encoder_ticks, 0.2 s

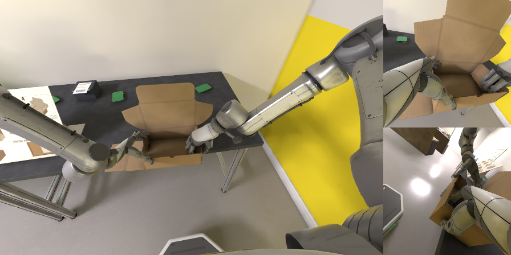R joints 92 56 -131 117 5 6 62, 476 -97 894, 0 6 -100, -1 100 6, 18, tips 16 34 132, 24 68 134, 7 68 133, -11 70 131. L joints 101 53 -135 137 159 49 9, 482 101 930, -2 -73 -69, -100 -2 5, 104, tips 12 -13 137, 25 -142 112, 7 -143 112, -13 -144 109. Torso joints 755. Base. Camera 130 -14 1452, 66 -10 -74, -15 -99 0
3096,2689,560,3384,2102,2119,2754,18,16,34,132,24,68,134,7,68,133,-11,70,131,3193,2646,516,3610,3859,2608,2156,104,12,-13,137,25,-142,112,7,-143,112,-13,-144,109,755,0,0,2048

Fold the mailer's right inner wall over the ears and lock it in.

3094,2689,560,3381,2101,2123,2752,1,16,57,124,23,56,130,6,63,132,-11,67,131,3188,2647,519,3598,3861,2570,2183,98,13,-17,138,25,-142,112,-9,-140,113,-9,-132,116,754,0,0,2048
